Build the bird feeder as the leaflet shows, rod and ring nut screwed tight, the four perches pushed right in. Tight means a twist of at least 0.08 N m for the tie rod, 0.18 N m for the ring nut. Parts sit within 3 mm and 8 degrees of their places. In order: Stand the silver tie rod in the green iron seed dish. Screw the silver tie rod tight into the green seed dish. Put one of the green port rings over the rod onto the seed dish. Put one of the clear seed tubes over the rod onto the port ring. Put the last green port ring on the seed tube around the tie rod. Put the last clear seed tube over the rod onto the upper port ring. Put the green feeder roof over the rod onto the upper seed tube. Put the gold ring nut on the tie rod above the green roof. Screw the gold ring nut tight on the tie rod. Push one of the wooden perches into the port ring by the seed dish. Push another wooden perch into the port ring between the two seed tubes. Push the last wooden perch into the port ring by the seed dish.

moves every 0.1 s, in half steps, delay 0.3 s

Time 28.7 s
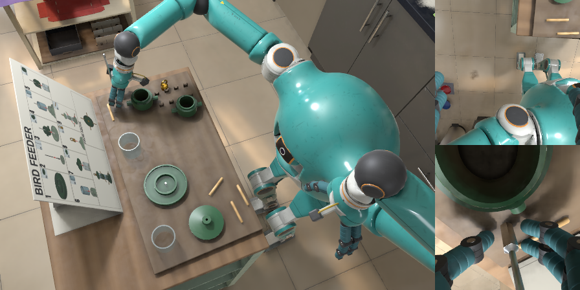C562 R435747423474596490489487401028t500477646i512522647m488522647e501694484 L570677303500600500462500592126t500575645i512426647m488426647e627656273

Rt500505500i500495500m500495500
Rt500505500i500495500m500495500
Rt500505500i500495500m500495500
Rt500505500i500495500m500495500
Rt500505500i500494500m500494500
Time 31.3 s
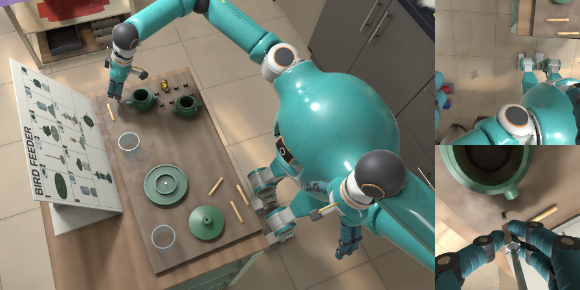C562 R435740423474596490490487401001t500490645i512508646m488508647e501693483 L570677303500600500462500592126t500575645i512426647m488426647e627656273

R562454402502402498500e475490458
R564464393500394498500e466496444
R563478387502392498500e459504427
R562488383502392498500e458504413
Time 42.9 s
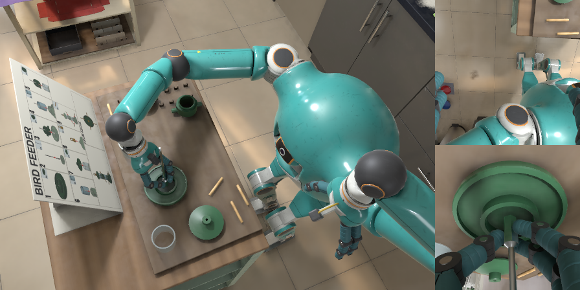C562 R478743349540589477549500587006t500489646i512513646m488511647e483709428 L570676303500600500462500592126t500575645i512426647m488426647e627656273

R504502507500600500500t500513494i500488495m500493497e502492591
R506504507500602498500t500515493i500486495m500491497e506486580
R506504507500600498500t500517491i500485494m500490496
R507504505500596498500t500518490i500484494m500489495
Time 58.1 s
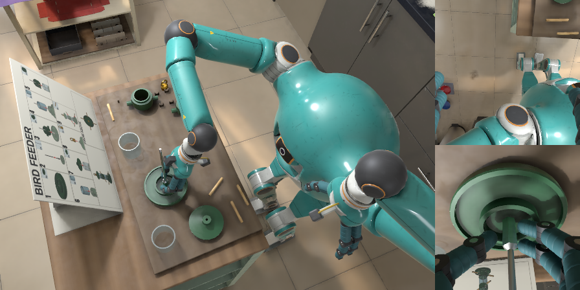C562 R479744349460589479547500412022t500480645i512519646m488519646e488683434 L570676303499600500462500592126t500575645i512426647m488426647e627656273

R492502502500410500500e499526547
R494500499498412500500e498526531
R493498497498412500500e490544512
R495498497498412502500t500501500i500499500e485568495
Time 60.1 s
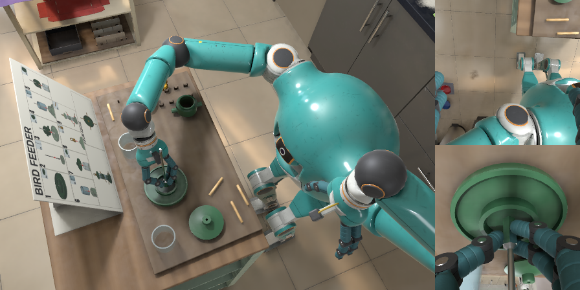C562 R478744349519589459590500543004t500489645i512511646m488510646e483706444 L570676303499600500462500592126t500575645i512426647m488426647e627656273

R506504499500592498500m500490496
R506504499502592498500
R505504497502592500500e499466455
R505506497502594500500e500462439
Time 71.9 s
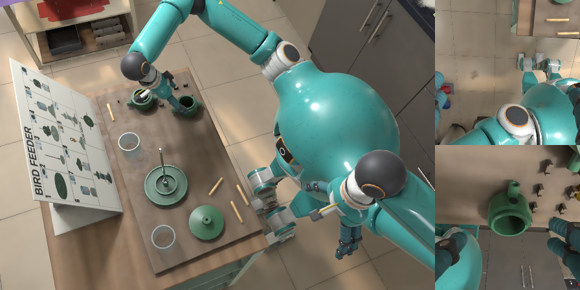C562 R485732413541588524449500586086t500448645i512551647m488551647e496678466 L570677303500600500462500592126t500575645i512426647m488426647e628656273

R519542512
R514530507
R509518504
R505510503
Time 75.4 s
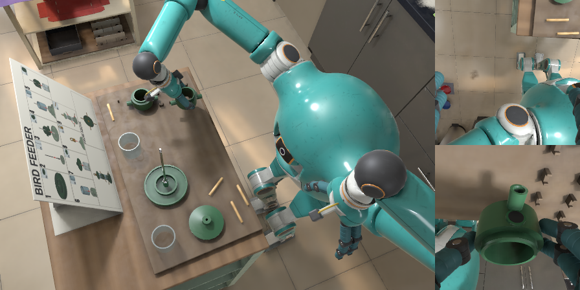C562 R491733417540588524449500586061t500462646i512540646m488539647e498679471 L570677303500600500462500592126t500575645i512426647m488426647e627656274

L492504479506478507500
L490506471506470509500
L487508466508462511500e514522481
L484512462511456512500e516526478
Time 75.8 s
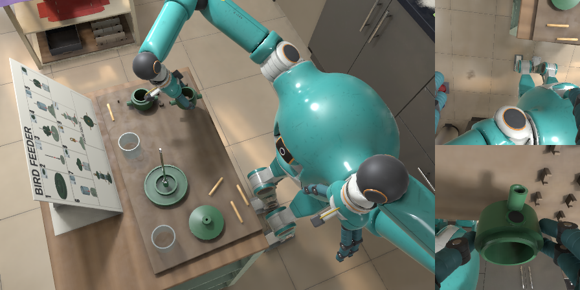C562 R491733417540588524449500586061t500462646i512540646m488539647e498679471 L569677301497600501455498589126t500575645i512426647m488426647e628657272

L481516457513450512500e513532475
L476520452517444511500e511538471
L471522449520442510500e506542468
L467526449522438510500e501548465
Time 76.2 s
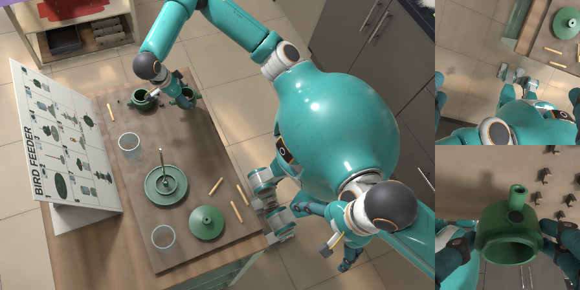C562 R491733417540588524449500586061t500462646i512540646m488539647e498678471 L566680292487599507428486568126t500575645i512426647m488426647e631664267

L459532451524436507500e493550465
L452538455526436505500e487550466
L447542460527436503500e479550468
L441544469527436501500e469552468
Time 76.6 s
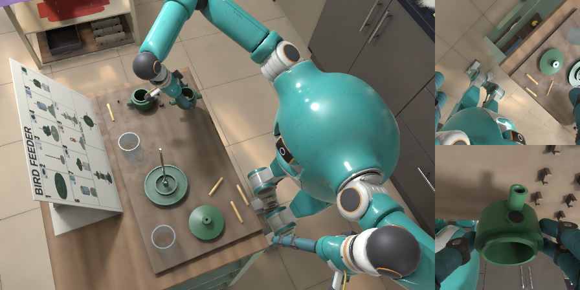C562 R491733417540588524449500586061t500462646i512540646m488539647e498678471 L558685281475596515408472526126t500575645i512426647m488426647e631674259

L432548477528438498500e459550470
L424548487530440496500e452544473
L418546500527442494500e445534479
L417546513525444493500e440528484
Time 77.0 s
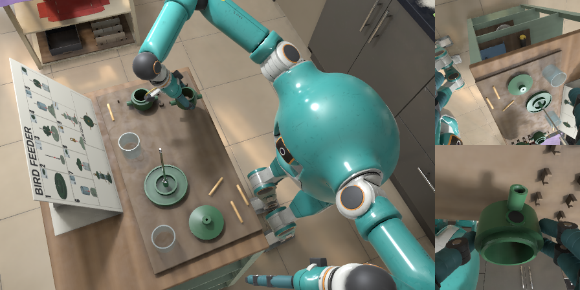C562 R491733417540588524449500586061t500462646i512540646m488539647e498679471 L547694275467592520406470481126t500575645i512426647m488426647e627682254

L417544523523448493500e434522489
L417540533521452492500e433516493
L419536541517454492500e426510499
L422532547515456493500e429502504
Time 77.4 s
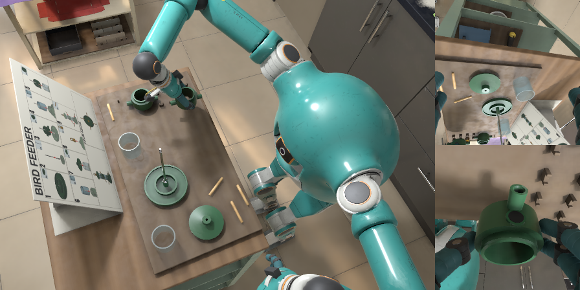C562 R491733417540588524449500586061t500462645i512540646m488539647e498678471 L527705276461589523425484435126t500575645i512426647m488426647e612692248

L427530552511460494500e433492510
L433524554509462496500e435488513
L442520555507466496500e440484516
L447518552506468499500e445480519
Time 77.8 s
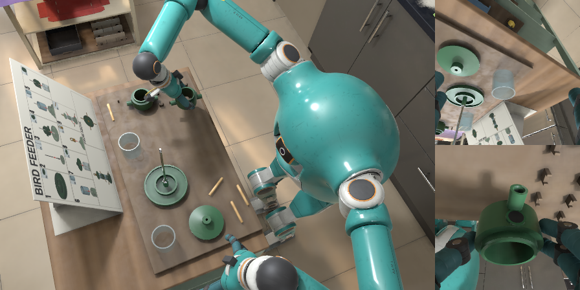C562 R491734417540588524449500586061t500462646i512540646m488539647e498679471 L510712285460589520450496414126t500575645i512426647m488426647e596693249

L455514548502472500500e453478520
L462512544500476502500e459476521
L467510539500478502500e465478519
L472508534500480502500e471478518
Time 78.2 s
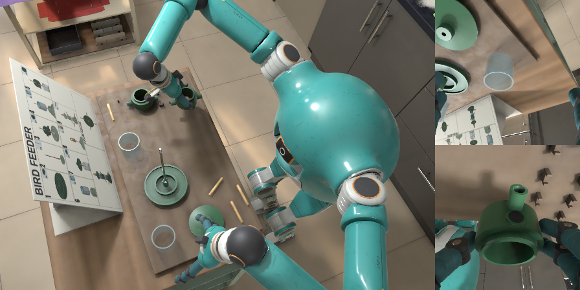C562 R491733417540588524449500586061t500462645i512540646m488539647e498678471 L498716296457589513471500404126t500575645i512426647m488426647e584688253

L479506527500484502500e477480517
L484504522500488502500e482484514
L489502515500492502500e487492509
L494502509500496502500e493494506
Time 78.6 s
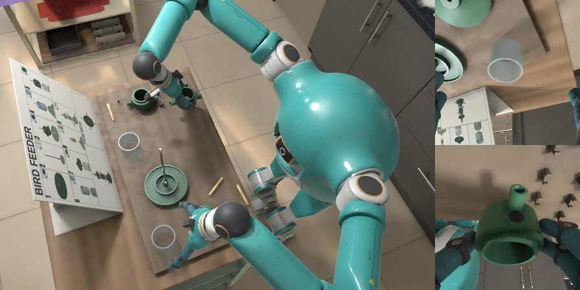C562 R491733417540588524449500586061t500462645i512540646m488539647e498678471 L492718304455589507486500401126t500575645i512426647m488426647e577684257

hold
hold
R499484484500486500500 L500528500t500498500i500502500m500502500
R496468468500468500500 L502554500t500490500i500510500m500510500
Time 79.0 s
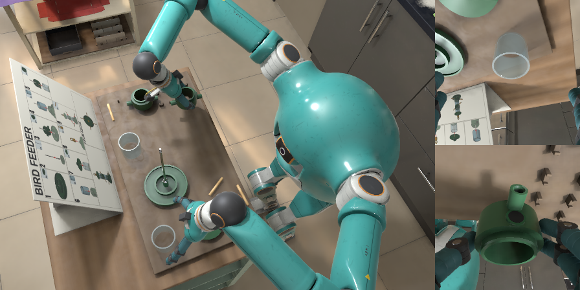C562 R491733417540588524449500586061t500462646i512540646m488539647e498678471 L490718306453588505490500401126t500575645i512426647m488426647e575682258

R494450452500446500500e486466431 L502544498t500488500i500512500m500512500
R492440442500428500500e495446415 Lt500489500i500511500m500511500
R493432436498412502500e508432407 Lt500492500i500511500m500511500
R495432434498402502500e515438413 Lt500494500i500511500m500511500
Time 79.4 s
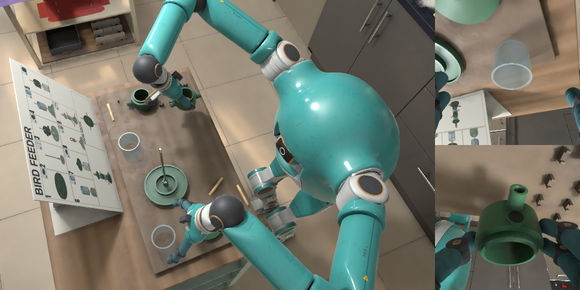C562 R490727411534588532431500572061t500462646i512540646m488539647e496675462 L490726306453588505490500401114t500566646i512435647m488435647e575685257

R495432434500398500500e523442424 Lt500495500i500510500m500510500
R493432436500398500500e528448437 Lt500494500i500504500m500504500
R494432438500398500500e529456453 Lt500493500i500503500m500503500
R494434440500398500500e522470469 Lt500502500i500502500m500502500
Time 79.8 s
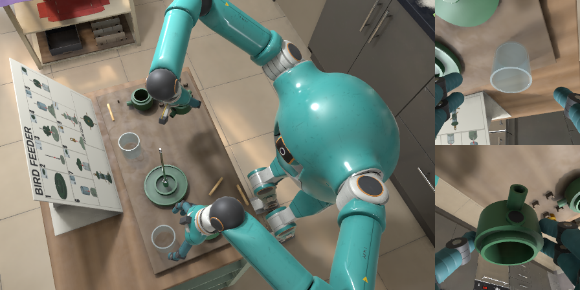C562 R488713397505589546401500511061t500462646i512540646m488539647e499661444 L490726306453588505490500401092t500557646i512448647m488448647e575685257

R494436440500398500500e517478482 Lt500497500i500508500m500508500
R492438440500398500500e513484493 Li500501500m500501500
R492440440500398500500e509490502 Lt500493500i500504500m500504500
R490442441498398500500e504496511 Lt500498500i500497500m500497500
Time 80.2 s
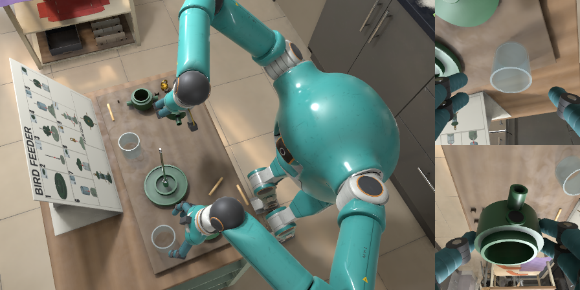C562 R486700385476589540415500447061t500462646i512540646m488539647e503655437 L490726306453588505490500401086t500554646i512451647m488451647e575685257

R490446443500398500500e499502516
R489452445500398500500e493508518
R489460445500398500500e483522516
R487468447500400500500e476530513
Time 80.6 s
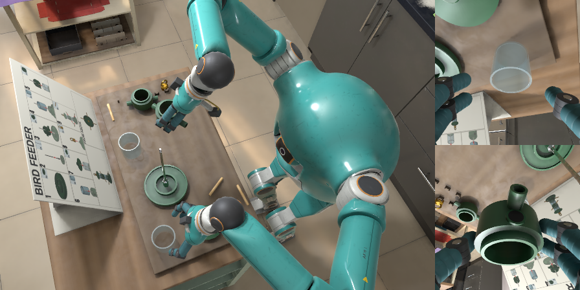C562 R483686370454589508483500401060t500462645i512540646m488539647e505653438 L490726306453588505490500401080t500550646i512452647m488452647e575685257

R487482446500406502500e475532505
R487498447498416502500e477530498
R488530453498438500500e475536499
R491556465500460500500e474540501
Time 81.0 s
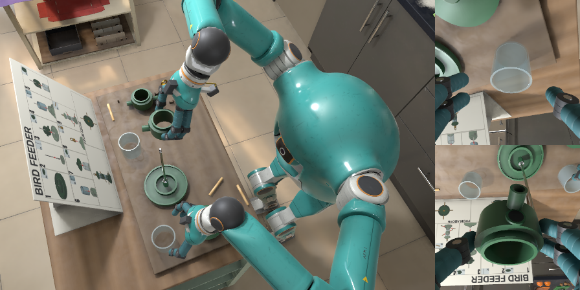C562 R481679359459589479546500411060t500462645i512540646m488539647e502657440 L490726306453588505490500401081t500550646i512451647m488451647e575685257

R496582478500480500500e475540509
R498602490e477540519
R500610498
R500612500
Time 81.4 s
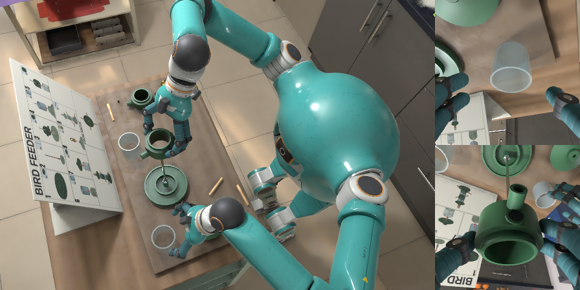C562 R479690349471589464578500438060t500462646i512540646m488539647e495666440 L490726306453588505490500401082t500550646i512451647m488451647e575685257

R500616500500500500500
R500612500e483542516
R500604500e486538509
R500590502e487536507
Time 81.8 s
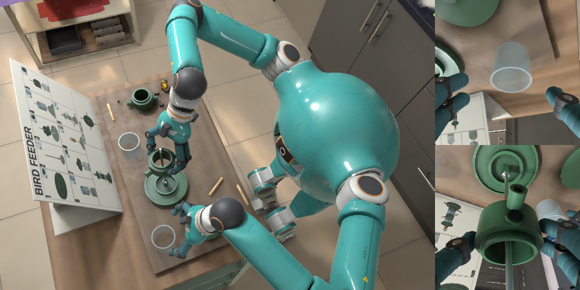C562 R479714349471589464578500438060t500462645i512540646m488539647e491676443 L490726306453588505490500401082t500550646i512451647m488451647e575685257

R500568500e490528502
R500542500
R500520500
hold
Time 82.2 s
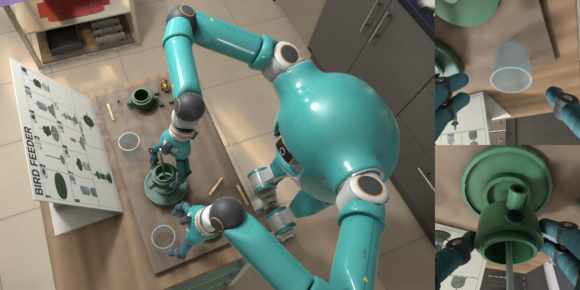C562 R479734349471588464578500438060t500462646i512540646m488539647e488683445 L490726306453588505490500401082t500550646i512451647m488451647e575685257

hold
hold
R500502500t500513497i500495500m500486498 L493514497
R500504500502500500500t500511498i500496501m500487499 L485528497
R500510502i500497500 L479544496
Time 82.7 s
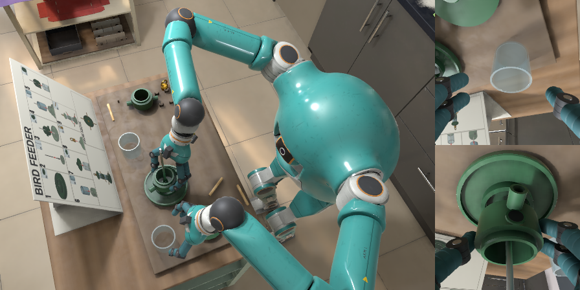C562 R479736349471589464578500438060t500462645i512540646m488539647e487685445 L490726306453588505490500401082t500550646i512451647m488451647e575685257

R500514502t500510498i500497500m500486498 L473552497500498500500
R502518502 L473550499
R500518500502500500500t500509499 L478542500
R500514500i500498500 L484530501
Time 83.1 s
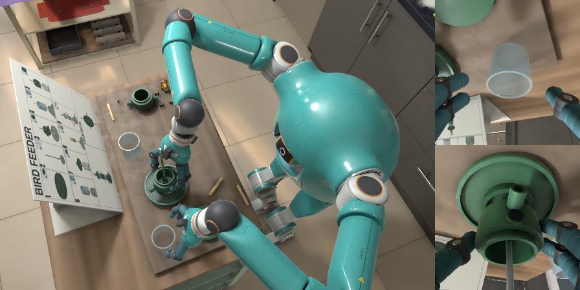C562 R479737349471589464578501438061t500462645i512540647m488539647e487685444 L487731305453588505490500401082t500550646i512451647m488451647e573688257

R500510500m500487498 L490520500
R500506500 L496508501
hold
hold
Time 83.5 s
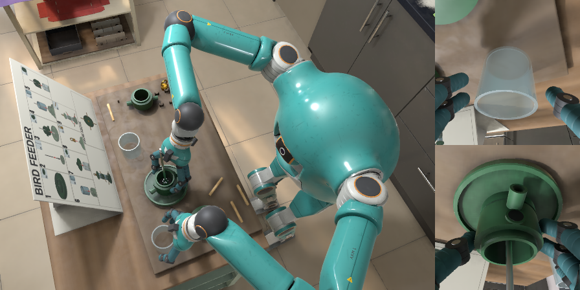C562 R479741349471589465578501438061t500461645i512540647m488539647e487687444 L482741305453588504491500400082t500550646i512451647m488451647e569692258

L500502500t500495500i500504500m500504500
hold
Li500504500m500504500
Li500504500m500504500
